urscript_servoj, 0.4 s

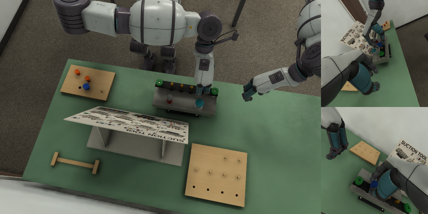R joints 139 -5 -92 95 68 -90 101, 627 337 943, -4 3 -100, 100 0 -4, 17, tips 22 37 153, 34 74 155, 9 75 154. L joints -21 94 65 95 124 -78 -58, 630 542 956, 0 0 -100, -42 91 0, 29, tips 21 -33 153, 33 -82 155, 9 -83 154. Torso joints 282. Base. Camera 1054 271 1772, -35 -10 -93, -19 98 -3
servoj([2.4324, -0.0926, -1.6122, 1.6609, 1.1918, -1.5739, 1.7704]) # right
rq_move(219) # right
set_thumb([0.022, 0.037, 0.153]) # right
set_index([0.034, 0.074, 0.155]) # right
set_middle([0.009, 0.075, 0.154]) # right
servoj([-0.3637, 1.6473, 1.1397, 1.6515, 2.1626, -1.3542, -1.0102]) # left
rq_move(193) # left
set_thumb([0.021, -0.033, 0.153]) # left
set_index([0.033, -0.082, 0.155]) # left
set_middle([0.009, -0.083, 0.154]) # left
set_torso([0.282])
set_base([0.000, 0.000, 0.0000])

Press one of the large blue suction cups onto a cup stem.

servoj([2.4307, -0.0948, -1.6119, 1.6582, 1.1939, -1.5761, 1.7678]) # right
rq_move(251) # right
set_thumb([0.024, 0.061, 0.145]) # right
set_index([0.031, 0.062, 0.150]) # right
set_middle([0.008, 0.063, 0.149]) # right
servoj([-0.3642, 1.6479, 1.1394, 1.6502, 2.1632, -1.3540, -1.0112]) # left
set_thumb([0.022, -0.033, 0.153]) # left
set_base([0.000, 0.000, -0.0001])
